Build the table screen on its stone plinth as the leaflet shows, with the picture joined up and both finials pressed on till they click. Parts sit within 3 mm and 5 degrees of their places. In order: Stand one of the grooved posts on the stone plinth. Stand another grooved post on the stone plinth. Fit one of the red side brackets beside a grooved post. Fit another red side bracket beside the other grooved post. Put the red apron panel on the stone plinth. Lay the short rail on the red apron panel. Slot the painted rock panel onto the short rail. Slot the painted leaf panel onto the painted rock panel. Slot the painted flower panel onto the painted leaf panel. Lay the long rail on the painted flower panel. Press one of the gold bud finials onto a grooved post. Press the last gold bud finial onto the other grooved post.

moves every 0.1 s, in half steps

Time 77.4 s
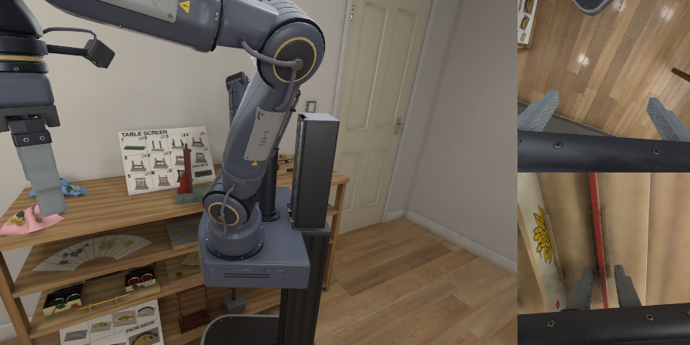C521 R508629594499600501544501410026e479513548 L439535318500600500571500429110e509491349

R500510500
hold
hold
R500498498502500500474
hold
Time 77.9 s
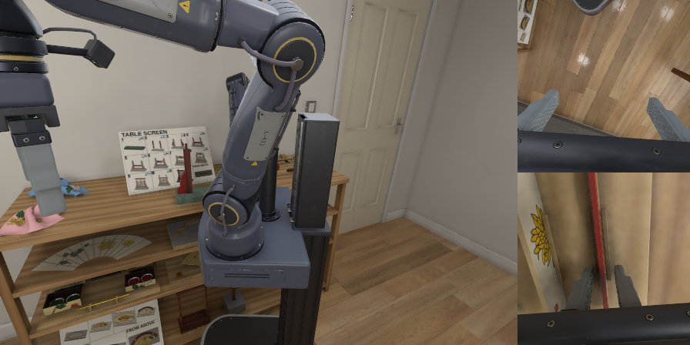C521 R507630594499600502544502410026e479514549 L439535318500600500571500429110e509491349

R500498500
hold
hold
hold
hold
hold
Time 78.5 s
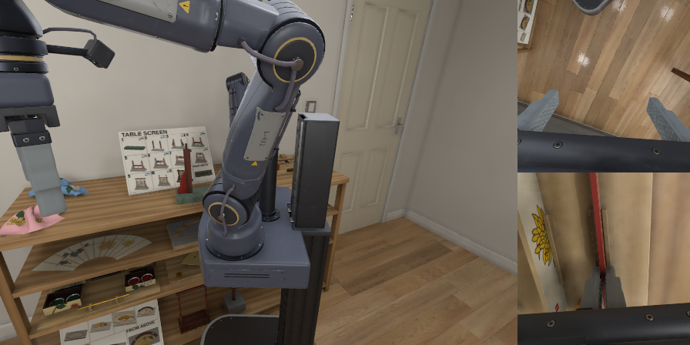C521 R508630595499600502544502410005e479514549 L439535318500600500571500429110e509491349

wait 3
R500498498
R499498496
hold
R500500498
R500500498
hold
R500496498
R500484500
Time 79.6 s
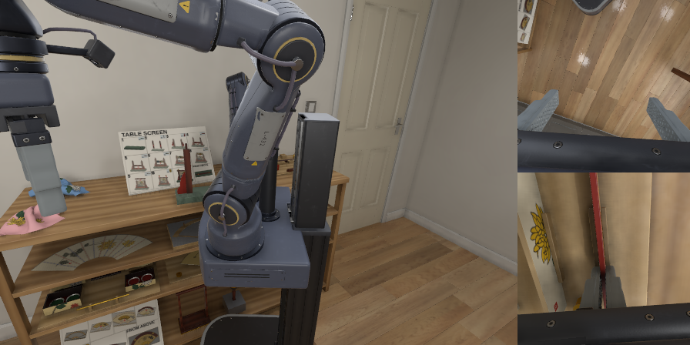C521 R507630594499600502544502410005e479513548 L439535318500600500571500429110e509491349

R502470500
R500466498
R495468497
R485474495
R474476492
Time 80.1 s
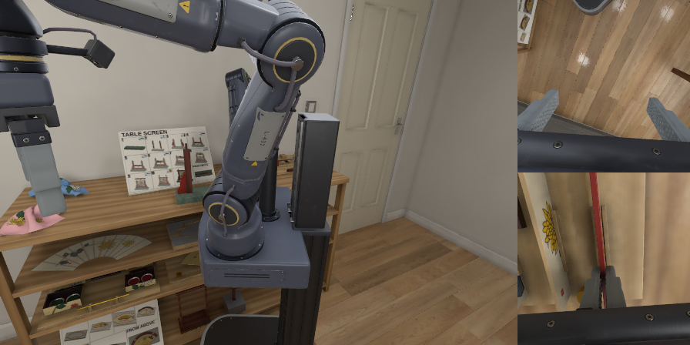C521 R506623594499600502544502410005e478509545 L439535318500600500571500429110e509491349

R470482489
R472486491
R482492493
R493496497
hold
